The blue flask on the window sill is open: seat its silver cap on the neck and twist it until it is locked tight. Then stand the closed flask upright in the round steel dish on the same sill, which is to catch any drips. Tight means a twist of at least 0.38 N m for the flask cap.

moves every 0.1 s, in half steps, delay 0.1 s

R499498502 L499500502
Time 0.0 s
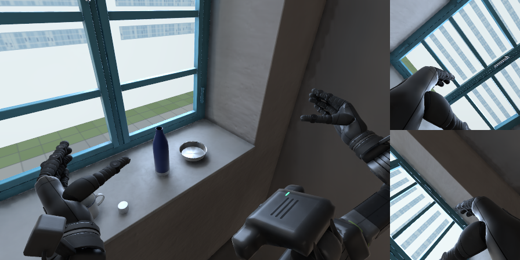C532 R581560377416493554553472580096t515488623i521606624m504606625r487607622l472604602e664619357 L456561322521492597598507479096t515512623i521394624m504394625r487393622l472396602e427626243

R500494500 L500496500
R501486498e505488494 L501484498e501492514
R501474496e509472489 L501470496e502484520
R501462496502500501500e510460488 L503460497502500501500e504474517
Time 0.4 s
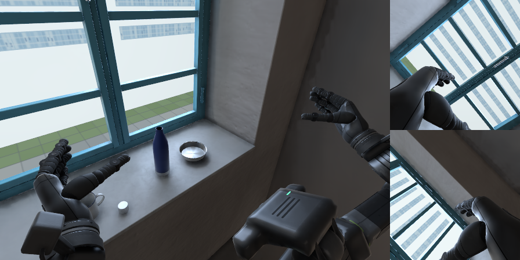C532 R582557377416493554553472580096t515488623i521606624m504606625r487607622l472604602e664618356 L457558322522492597597508479096t515512623i521394624m504394625r487393622l472396602e427625245

R501454498e510452485 L501454498e507468516
R500444500e511444481 L500446500e509458520
R499446502e510442482 L497446500e508458515
R496452502e509446486 L496454502e508462509
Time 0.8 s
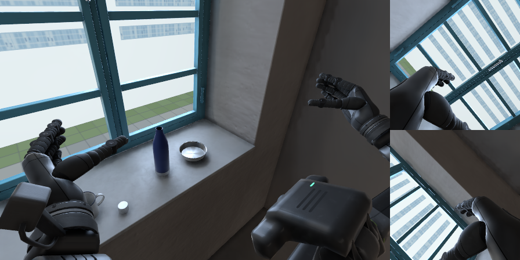C532 R582547376416492554553472580096t515488623i521606624m504606625r487607622l472604602e666608352 L458548321522492597597508479096t515512623i521394624m504394625r487393622l472396602e428618249

R496454502e508450491 L496456502e508464506
R496458502e506452492 L496458505e508464506
R497454503e506450490 L496454505e508462509
R496454505e506450490 L497454503e506462508
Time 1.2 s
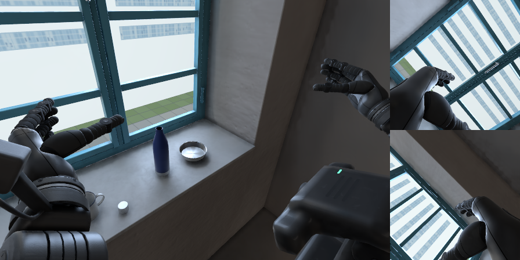C532 R582537376416492554553472580096t515488623i521606624m504606625r487607622l472604602e668597350 L457538321522492597597508479096t515512623i521394624m504394625r487393622l472396602e430610250

R497460503e505454494 L496462502e506466505
R496458502e504452495 L495460503e505464507
R495456503e504450495 L495458503498500499500e507462511
R495454503498500499500e502448494 L496454505e507460514
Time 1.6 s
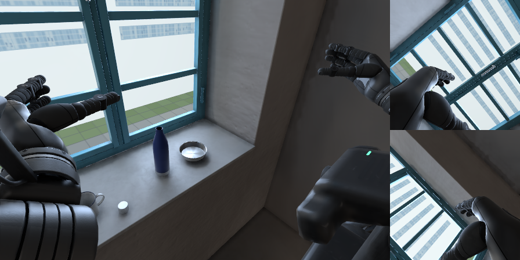C532 R582528376416492554553472580096t515488623i521606624m504606625r487607622l472604602e669587348 L457529322522492597597508479096t515512623i521394624m504394625r487393622l472396602e431602252

R496458505e503454497 L496458505e505464512
R496456505e503454497 L496458505e506466515
R495460503e501458498 L495464503e504470517
R496468502e502464501 L495470503e504476517
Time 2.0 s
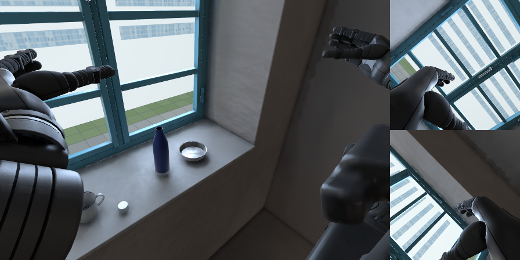C532 R582519377416493554553472580096t515488623i521606624m504606625r487607622l472604602e670576347 L457520322522492597597508479096t515512623i521394624m504394625r487393622l472396602e432594255

R496480502e501476506 L497482503e503486515
L499492502e503496515
hold
hold
